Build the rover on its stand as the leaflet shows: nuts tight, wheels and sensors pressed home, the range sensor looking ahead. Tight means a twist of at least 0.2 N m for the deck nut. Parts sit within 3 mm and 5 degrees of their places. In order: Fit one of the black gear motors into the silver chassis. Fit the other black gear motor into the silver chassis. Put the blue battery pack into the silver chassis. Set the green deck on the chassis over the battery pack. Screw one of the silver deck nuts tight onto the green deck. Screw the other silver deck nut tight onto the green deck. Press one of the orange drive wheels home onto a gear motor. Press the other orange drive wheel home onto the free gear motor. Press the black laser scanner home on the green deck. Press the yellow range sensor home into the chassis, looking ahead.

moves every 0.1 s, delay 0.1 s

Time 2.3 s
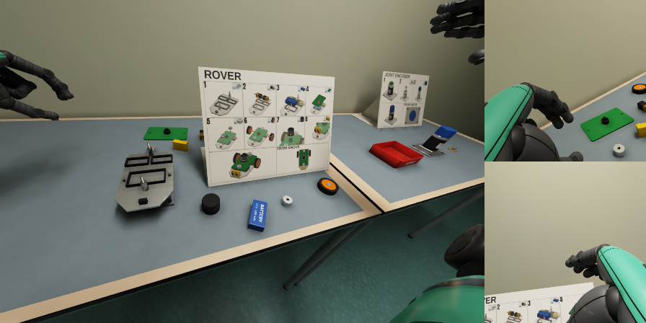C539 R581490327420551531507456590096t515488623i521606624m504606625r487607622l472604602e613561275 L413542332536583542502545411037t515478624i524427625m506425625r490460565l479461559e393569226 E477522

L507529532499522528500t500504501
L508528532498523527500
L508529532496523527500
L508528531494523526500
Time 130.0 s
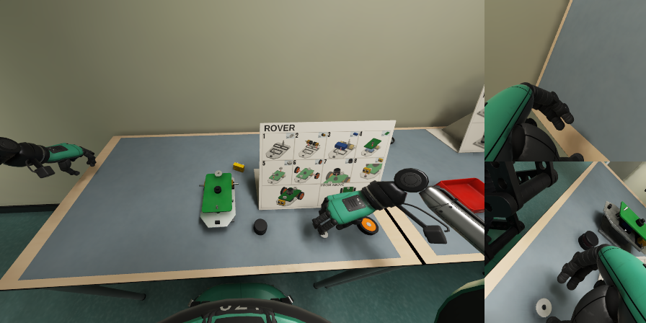C547 R565619296500600500401500488042t515519624i524576625m506575625r490540566l479539560e617573224 L348619351473596512459500409037t515479624i523428625m507428625r490460566l478461559e376541252 E498542

R501508500t500502500i500499500m500499500
R502517500t500506500i500497500m500497500r500500498l500500498
R501522500t500501500i500500501m500499500r499500500l499500500
R501523500t500505500i500498500m500497500r500500499l500500499
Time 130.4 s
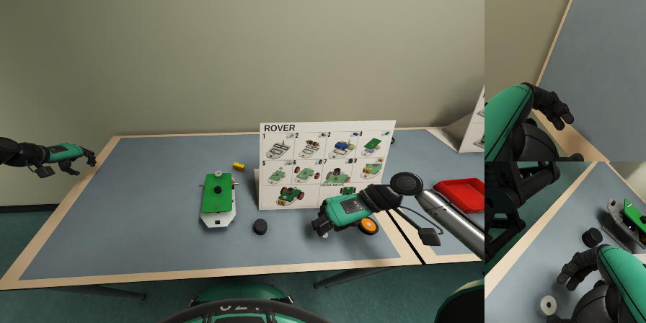C547 R565624296500600500401500488037t515522624i524574625m506574625r490540565l479539559e616574224 L348619351473596512459500409037t515479624i523428625m507428625r490460566l478461559e376541252 E498542

R500520500t500498500i500499500m500501500r500500501l500500501
R500515500i500499500m500501500
R500508500i500501500
hold
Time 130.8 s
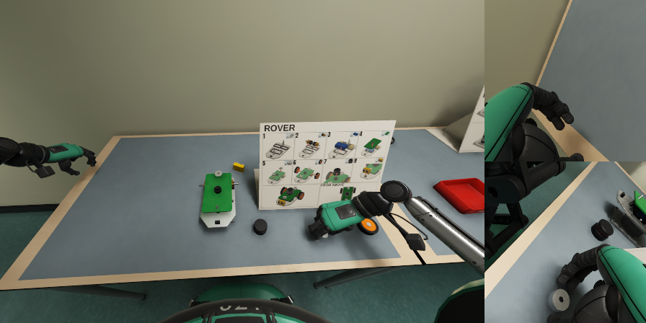C547 R565631296500600500401500488038t515521624i524573626m506574625r490540566l479539560e615576224 L348619351473596512459500409037t515479624i523428625m507428625r490460566l478461559e376541252 E498542

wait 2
Rt500505500i500494500m500495500
Rt500511500i500488500m500489500
Rt500511500i500488500m500488500
Rt500503499i500498499m500498499
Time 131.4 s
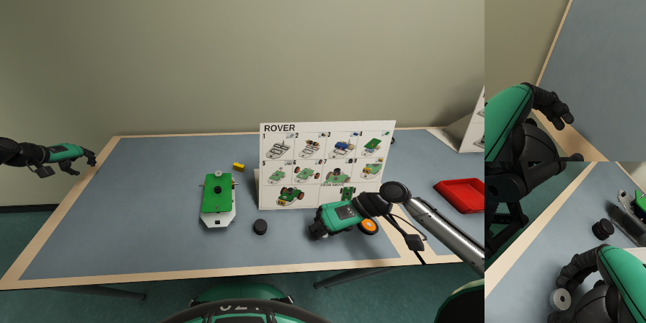C547 R565631296500600500401500488029t515525624i524568626m506569625r490540566l479539560e615576224 L348619351473596512459500409037t515479624i523428625m507428625r490460566l478461559e376541252 E498542

Rt501508498i499497499m500497499r500500498l500501498
Rt501514496i499494498m500495498r500500497l501500497
Rt501514496i499493498m500494498r500500497l501501497
Ri499492497m500493497r500500497l501501497
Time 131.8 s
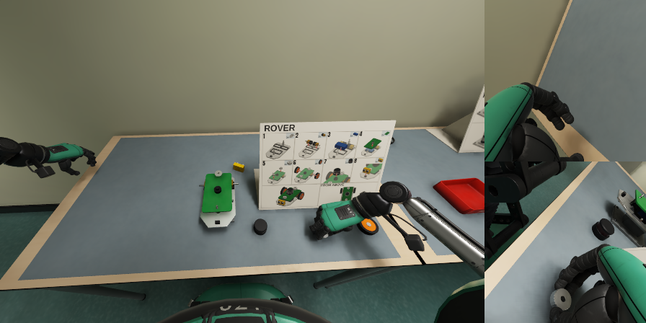C547 R565631296500600500401500488019t515531624i524564625m506565625r490540564l479539558e615576224 L348619351473596512459500409037t515479624i523428625m507428625r490460566l478461559e376541252 E498542

R500494500i499492498r500500497
R500485500r500500497l500500498
R499474501500498498500t501513497r500500497l500500498
R497464503502494494500
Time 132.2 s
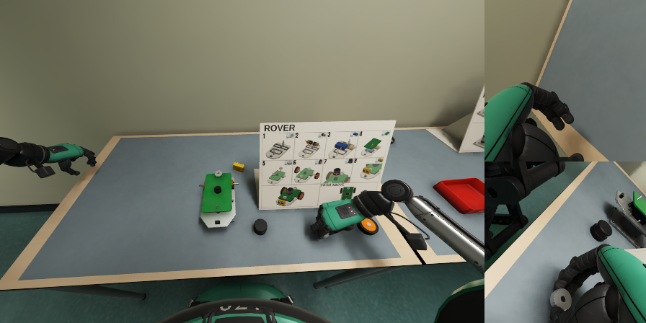C547 R565629296500600500401500488018t515531623i524563625m506564625r490540561l479540555e615576224 L348619351473596512459500409037t515479624i523428625m507428625r490460566l478461559e376541252 E498542

R493456506504488489500r500501497l500501498
R489451509505483484500
R488452510504480481500e504489551
R488457510503481481500t502514496r499501499l500501499e493500554
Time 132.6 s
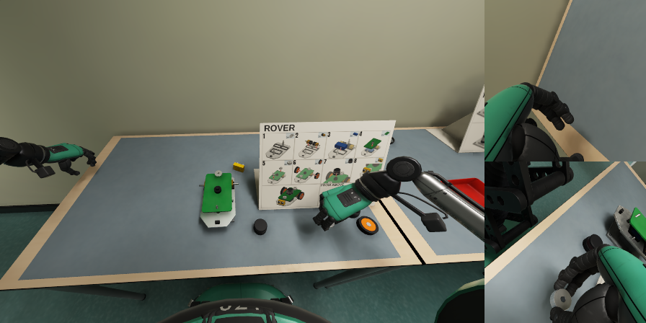C547 R563612298514599506405515473018t515531624i524563625m506564625r490541557l479541552e620569234 L348619351473596512459500409037t515479624i523428625m507428625r490460566l478461559e376541252 E498542

R487462509502482483500e483508554
R483467511500483485500e475509556
R476472513498483487500r500502499l500500499e473500559
R472476515497483488500e478480560
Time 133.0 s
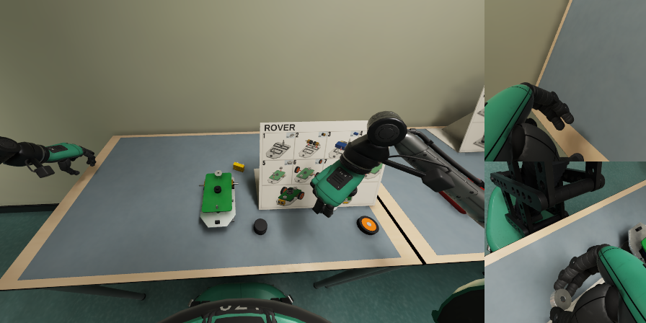C547 R559596302535592515421538451018t515531624i524563625m506564625r490542557l478542551e614570256 L348619351473596512459500409037t515479624i523428625m507428625r490460566l478461559e376541251 E498542

R465479517496482490500e477466560
R455483521493481493500e466462561
R445489524491480497500e455464558
R441496525490481500500e450466550
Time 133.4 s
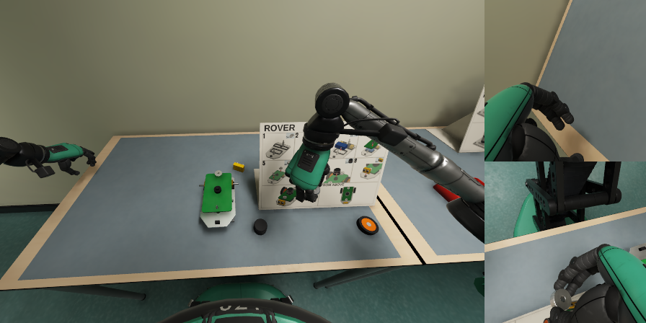C547 R544587309544588519443544431018t515531624i524563625m506564625r490543556l478542551e602560281 L348619351473596512459500409037t515479624i523428625m507428625r490460566l478461559e376541252 E498542

R440501524490482503500e447466541
R439504523490483505500e445466533
R439506520490483507500e441467526
R438509517490482509500e438475518
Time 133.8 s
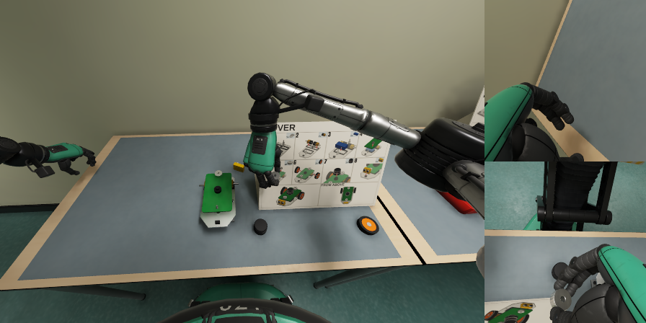C548 R520587319538591516463532413018t515531624i524563625m506564625r490543556l478542551e580545299 L348619351473596512459500409037t515479624i523428625m507428625r490460566l478461559e376541251 E498542

R439511510490481511500e439484511
R442514499490480513500e445499504
R452516484490481515500e463512500
R464517468490483516500e485519498
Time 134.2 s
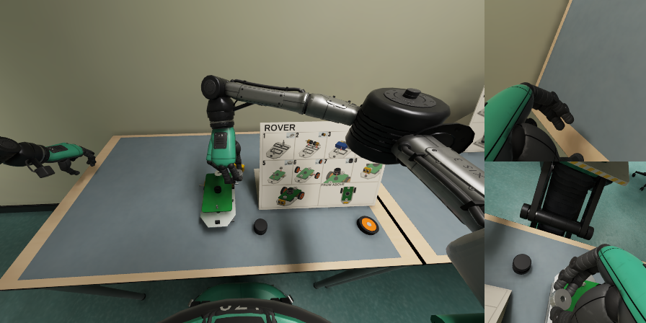C548 R495591324523597510484514402018t515531624i524563625m506564625r490543556l478542551e555538304 L348619351473596512459500409037t515479624i523428625m507428625r490460566l478461559e376541251 E498542

R477517463492487514500e499520498
R485513468494490512500e504516498
R491507479496494508500
R496504490
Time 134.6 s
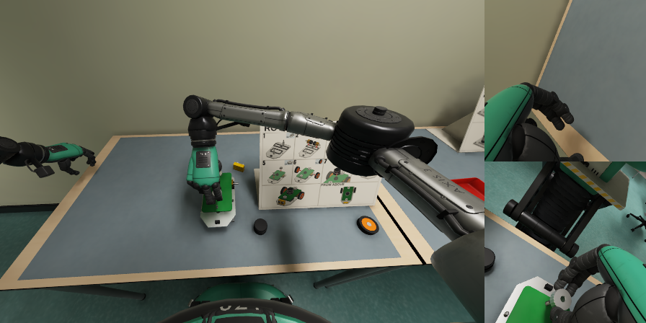C547 R483598311504600502503502400018t515531624i524563625m506564625r490543556l478542551e551545304 L348619351473596512459500409037t515479624i523428625m507428625r490460566l478461559e376541251 E498542

hold
R500500500
R500500500500500501500t503514496
hold
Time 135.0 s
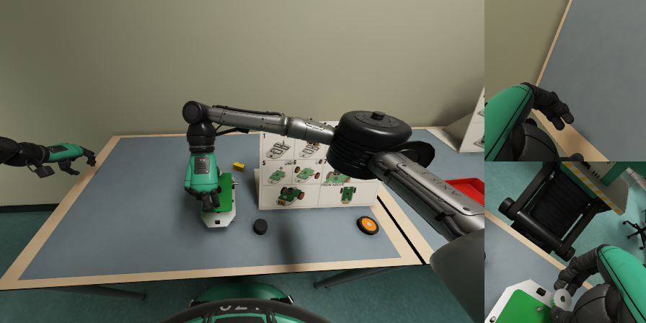C547 R481599308500600500505500400018t515531624i524563625m506564625r490543556l478542551e552546303 L348619351473596512459500409037t515479624i523428625m507428625r490460566l478461559e376541251 E498542

hold
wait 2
R500500499
hold
hold
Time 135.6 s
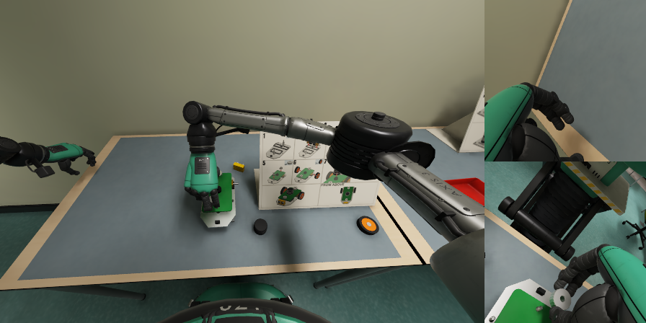C547 R481599308500600500505500400018t516531624i524563625m506564624r490543556l478542551e552547303 L348619351473596512459500409037t515479624i523428625m507428625r490460566l478461559e376541251 E498542

Ri498493498m500495499
hold
R500501500
R502508503501500498500
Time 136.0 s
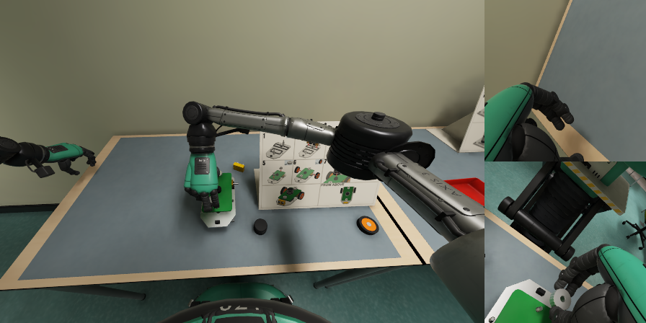C547 R481599308500600500505500400018t516531624i524564625m506564625r490543556l478542551e552547303 L348619351473596512459500409037t515479624i523428625m507428625r490460566l478461559e376541251 E498542

R503516504502500498500
R502518503502500498500
R501515502
R500509501
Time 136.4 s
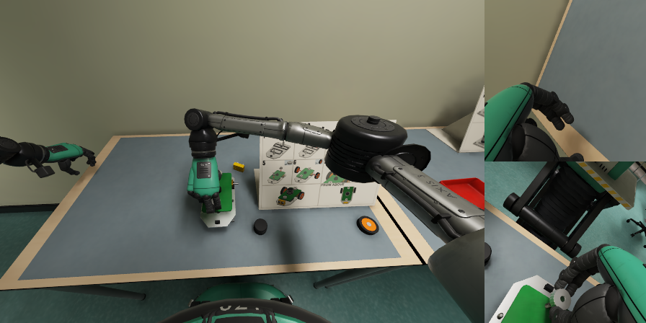C547 R482604309502600502505502400018t516531624i523564625m506564625r490543556l478542551e551549303 L348619351473596512459500409037t515479624i523428625m507428625r490460566l478461559e376541251 E498542

Rt501514496
hold
hold
R500502500500500501500
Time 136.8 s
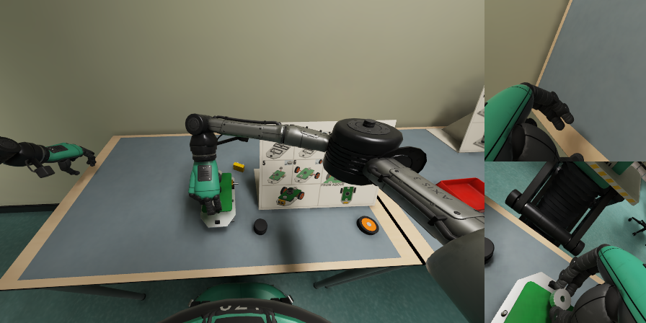C547 R482607310503600502505502400018t516531624i523564625m506564625r490543556l478542551e551550303 L348619351473596512459500409037t515479624i523428625m507428625r490460566l478461559e376541251 E498542

R500505500
R501507500
R501506500
R501505500
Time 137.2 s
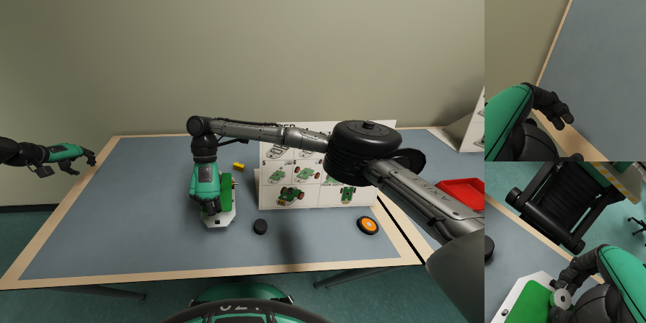C547 R482608310502600502505502400018t516531624i524564625m506564625r490543556l478542551e551551303 L348619351473596512459500409037t515479624i523428625m507428625r490460566l478461559e376541252 E498542

hold
hold
hold
R500500501499523501500e521502500
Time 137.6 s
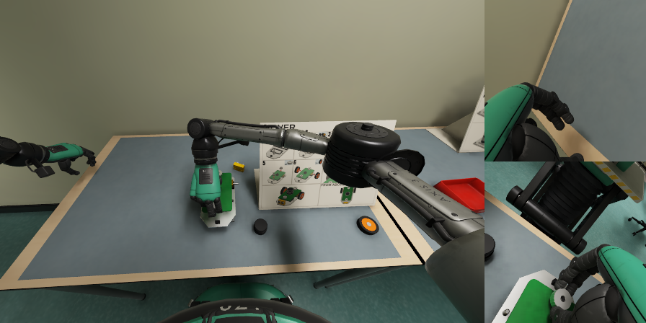C547 R482610310502600502505502400018t515531624i524564625m506565625r490543556l478542551e551551302 L348619351473596512459500409037t515479624i523428625m507428625r490460566l478461559e376541252 E498542

R501500501498547502500t501512496i499493498
R502500501499558502500
R501499501500559501500e556503490
R500499501500560501500t502510497i499493498
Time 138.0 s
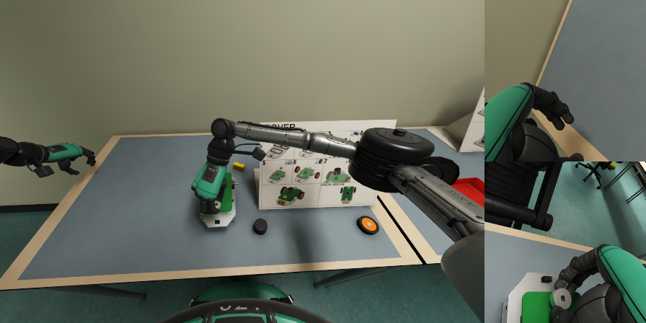C548 R482610309501600501446501416018t515532624i524564626m507565626r490543556l478542551e564553301 L348619351473596512459500409037t515479624i523428625m507428625r490460566l478461559e376541251 E498542

R500499501500559501500e548491487
R500499501500555501500
R501499501500550501500
R501499501500547501500e519497492
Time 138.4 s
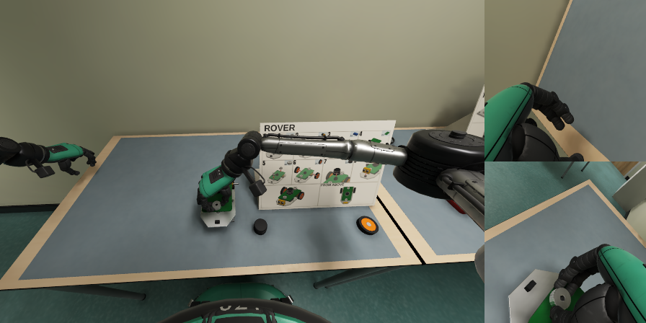C547 R482610310501600500402501480018t516531624i524564626m507565625r490543556l478542551e583551297 L348619351473596512459500409037t515479624i523428625m507428625r490460566l478461559e376541252 E498542

R500499501500546500500
R500499501500546500500
R500499501500549500500
R500499501501554500500
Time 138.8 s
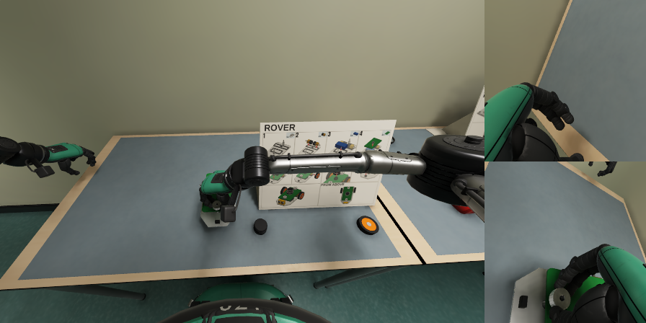C547 R482610309501600499410501544018t516531624i524564625m507564625r490543556l478542551e588552294 L348619351473596512459500409037t515479624i523428625m507428625r490460566l478461559e376541252 E498542

R499499502501557500500
R499498502501559500500e458525507
R500498502501559499500
R500498502501559499500e445523502
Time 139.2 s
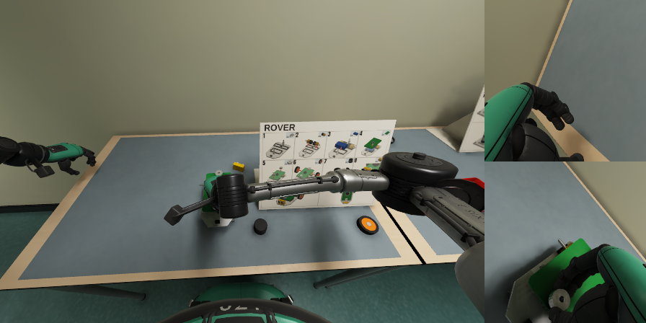C547 R482610309499600500470500595019t516530624i524563625m507563625r490543556l478542551e578562295 L348619351473596512459500409037t515479624i523428625m507428625r490460566l478461559e376541252 E498542

R500499501500555499500t500513497i499496499m499497499e447513502
R499500500499549499500e452479514
R500500500499547499500e454447523
R501499502500552498500e454438519
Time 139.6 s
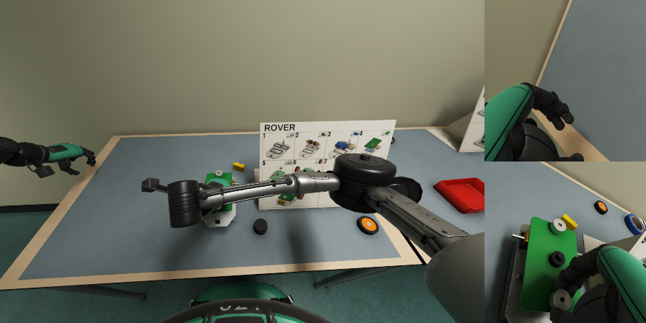C547 R482610309499600500543501590018t514530624i524563625m506563625r490543556l478542551e557565298 L348619351473596512459500409037t515479624i523428625m507428625r490460566l478461559e376541252 E498542

R502499502500550498500e460453508
R501498501499531498500
R502499501499512499500e492491500
hold
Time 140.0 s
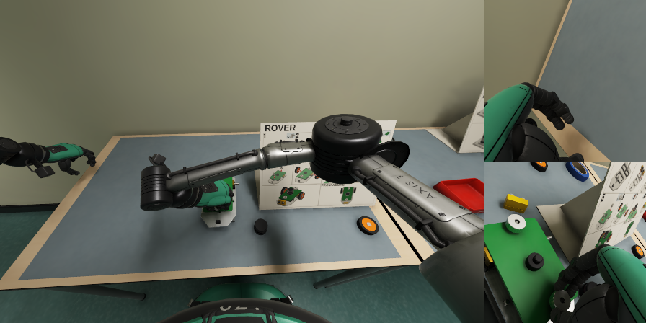C547 R482610310500600501584499555018t514530624i524563625m505564625r490543556l478542551e543548302 L348619351473596512459500409037t515479624i523428625m507428625r490460566l478461559e376541252 E498542

hold
R501501501499499500500t502509498i500497499m500498499
R501503501t500502500i500499500m500499500
R502503501499498500500t500499500i500501500m500501500
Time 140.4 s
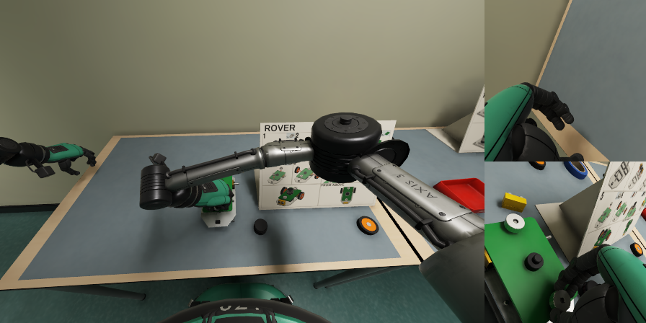C547 R482610310500600501584499555019t514529625i524563625m505563625r490543556l478542551e542547302 L348619351473596512459500409037t515479624i523428625m507428625r490460566l478461559e376541252 E498542

R502502501499494500500t500499500i500502500m500502500e505504500
R501502500499477500500t500499499i500503500m500503500
R501501500500458500500t500499499i500503500m500503500
R501500500500445500500t500498499i500503500m500503500
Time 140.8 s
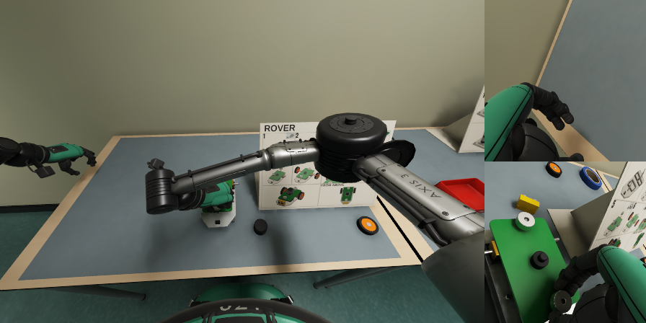C547 R482611310500600500570500571025t514526625i524565625m505566625r490543556l478542551e544547302 L348619351473596512459500409037t515479624i523428625m507428625r490460566l478461559e376541252 E498542

R501500499500441500500e540473505
R501500499500441501500t500499500
R501500500500441501500i500501500e549472498
R500499500500441500500t500500501r500498504l500499503
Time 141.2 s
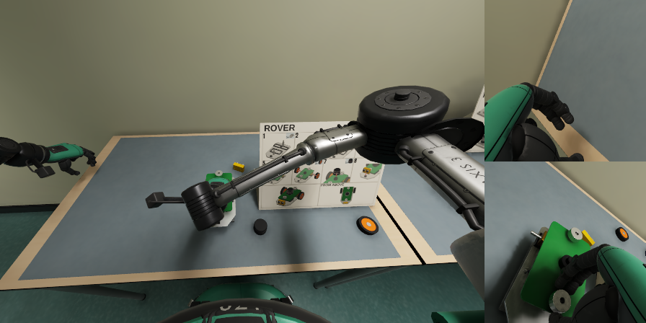C547 R482611310500600500496500600029t514524624i524567625m505568625r490543556l478542551e559538304 L348619351473596512459500409037t515479624i523428625m507428625r490460566l478461559e376541252 E498542

R500499499500440500500t501501500r500499503e545478490
R501499499499440501500m501500500r500498507l501498506e537476488
R501499499499443501500t501501500r500500504l501499503
R501499500499458501500r500500504l500500503
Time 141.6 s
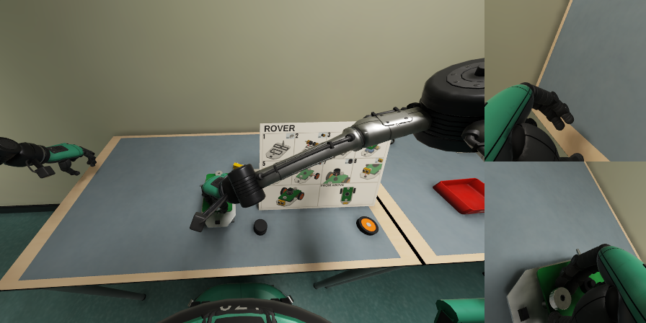C547 R482612310501600500423501564029t515525624i524568625m506568625r490541562l478540556e576528301 L348619351473596512459500409037t515479624i523428625m507428625r490460566l478461559e376541252 E498542

R499498501500474502500r500500502l500500502e496475497
R499499501499483501500r500500502
R500499500499485501500
R501500500499485500500r500499501l501500501
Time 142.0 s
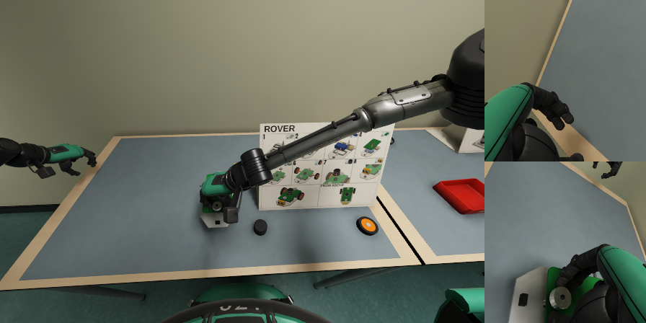C547 R482612310501600500405501530028t515525625i524568625m506568625r490541564l478540558e576517300 L348620351473596512459500409037t515479624i523428625m507428625r490460566l478461559e376541252 E498542

R501500500500485500500r500499501e479477497
R499499502501485500500r500499501
R498499501500483501500l500499501
R499498500500476501500e536560506
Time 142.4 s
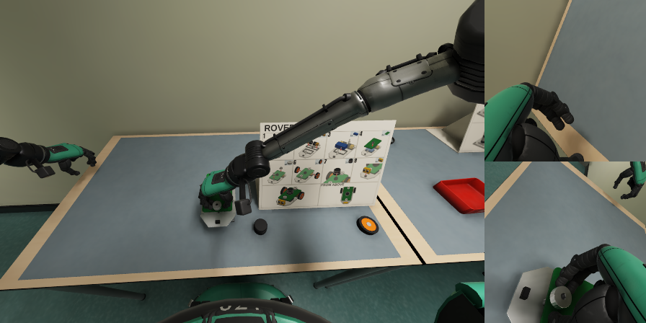C547 R482611310501600501400501509028t515525625i524568625m506568625r490540566l479540559e569509299 L348619351473596512459500409037t515479624i523428625m507428625r490460566l478461559e376541252 E498542

R502500499499469500500e532571504
R502500500500465500500e514564501
R500500500500458501500
R499500500500449501500
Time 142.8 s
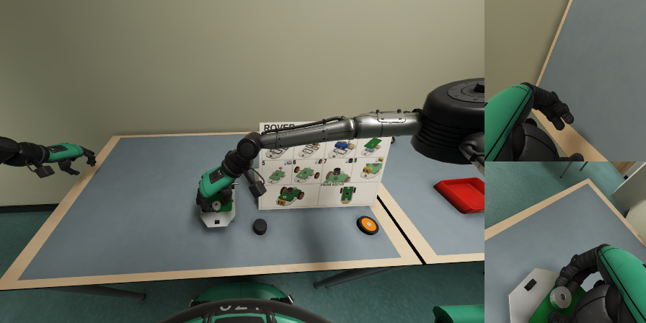C547 R482611310500600500406500466028t515525625i524568625m506568625r490540566l479539560e579533300 L348619351473596512459500409037t515479624i523428625m507428625r490460566l478461559e375541251 E498542

R499500499500443500500
R499500500500441500500
R499500500501440500500e444503507
R500500499501442500500
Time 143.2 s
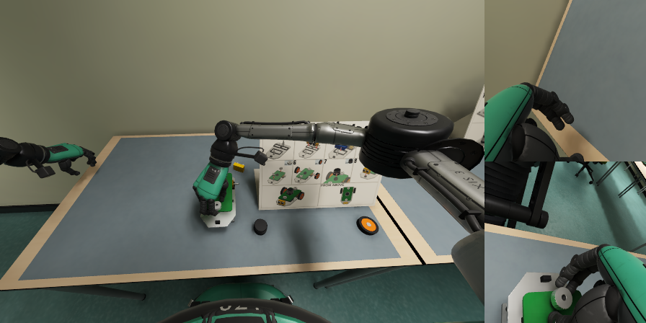C547 R482611310499600499459499409028t515525625i524568625m506568625r490540566l479539560e566545303 L348619351473596512459500409037t515479624i523428625m507428625r490460566l478461559e376541252 E498542

R500499499501460499500
R500499500501482499500
hold
hold
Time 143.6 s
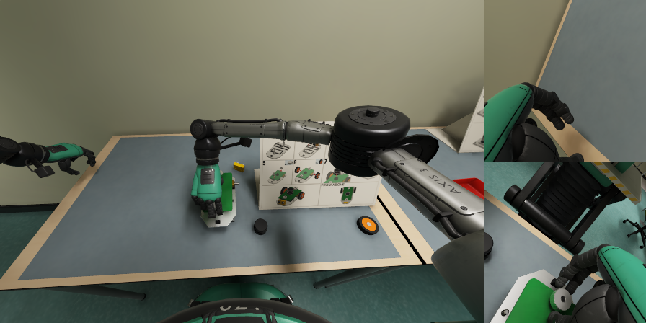C547 R482611310499600500505500400028t515525625i524568625m506568625r490540566l479539560e551545304 L348619351473596512459500409037t515479624i523428625m507428625r490460566l478461559e376541252 E498542

hold
R499500500500500499500
Rt500505500i500496500m500495500
R500500500500501500500t500506500i500495500
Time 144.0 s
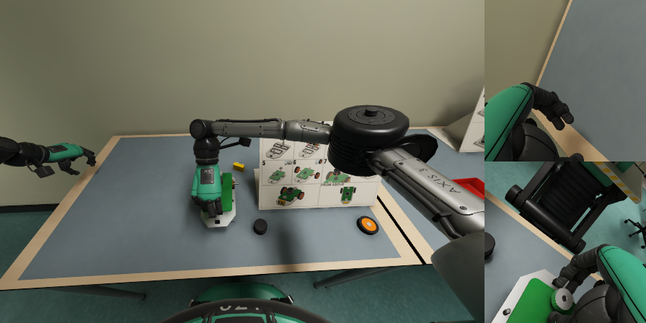C547 R482611310500600500505500400028t515525625i524568625m506568625r490540566l479539560e550545304 L348619351473596512459500409037t515479624i523428625m507428625r490460566l478461559e376541251 E498542

Ri500495500m500495500
R501499500500502500500t500501499i499500499m500499499
R501500501500510500500t501505498i499498499m500497498r500500499l500500499
R501500501500529500500t501510497i499497499m500495498r500500497l501500497e528499500
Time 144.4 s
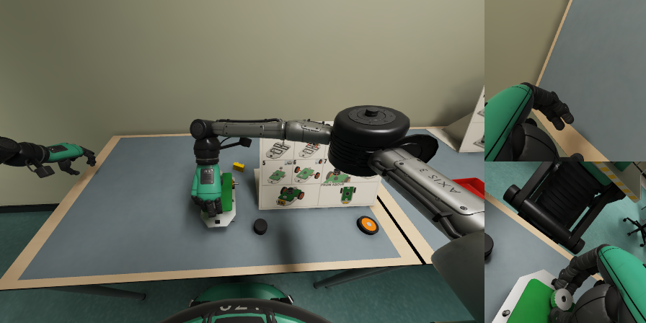C547 R482611310500600500502500400021t515529624i524565625m507565626r490540566l479539560e551545304 L348619351473596512459500409037t515479624i523428625m507428625r490460566l478461559e376541252 E498542

R501500501500547500500t501511497i499495499m499494498
R501499501500556500500i499494499m499493498r500500497l501501497e552496496
R501499501500559500500r500500497l501501497
R501499501500560500500r500500497e550485490
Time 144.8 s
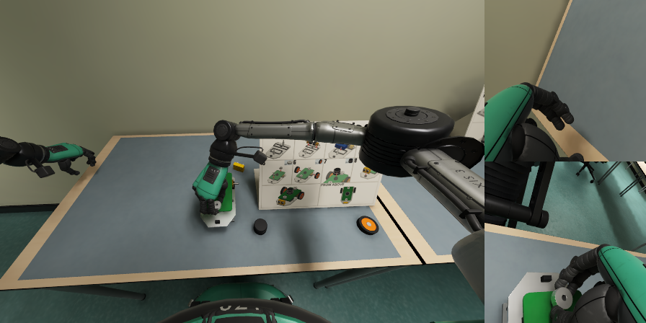C547 R482611310501600500441500419019t515531624i524565625m506565625r490540562l479539556e565544303 L348619351473596512459500409037t515479624i523428625m507428625r490460566l478461559e376541252 E498542

R500500501500555500500m500493497r500500497l500500498e538475491
R500499501500545501500i499494498r500501497l500500498e523468494
R501500502501536501500
R501500502501532500500r500501498l500501498
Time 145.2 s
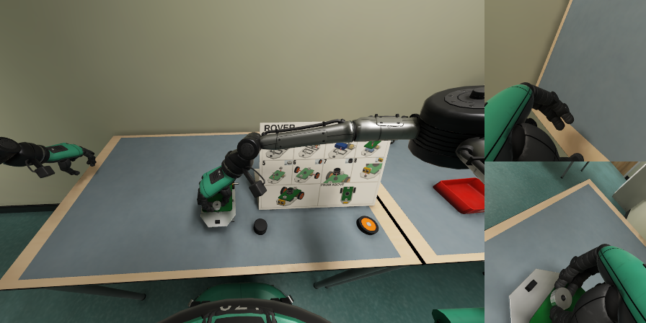C547 R482611310501600500403500478019t516531624i524565625m506564625r490540558l479540553e580535300 L348619351473596512459500409037t515479624i523428625m507428625r490460566l478461559e376541252 E498542

R501500502500531500500e499470498
R501500501500529500500e503490498
R501499500500528500500t498510497m500495498r499501499l500501499e511515497
R501500501500529500500
